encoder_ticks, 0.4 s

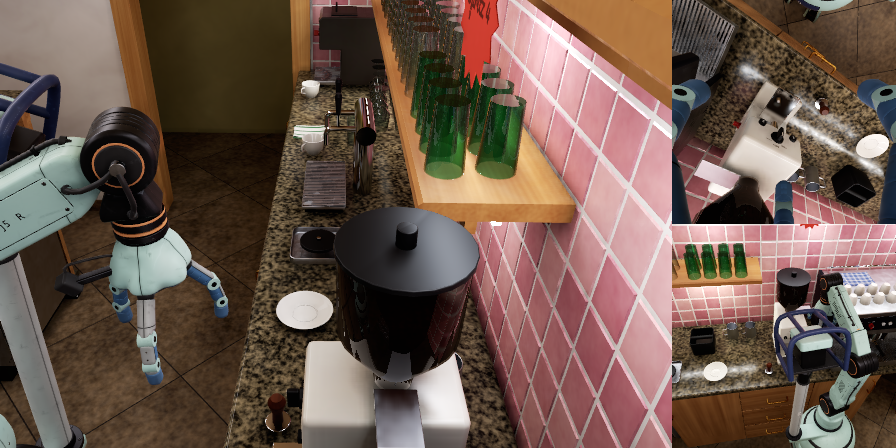R joints -14 -14 75 -2 114 -81, 263 51 505, 3 -1 -100, -6 100 -2, 129, tips 0 -72 147, 63 36 147, -63 36 147. Torso joints 322. Camera 478 -467 1011, 0 84 -55, 100 1 1
1891,1886,2905,2021,3340,1132,129,0,-72,147,63,36,147,-63,36,147,322

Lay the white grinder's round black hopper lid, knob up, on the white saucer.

1804,1915,2835,1932,3283,994,104,0,-63,147,50,29,147,-50,29,147,322
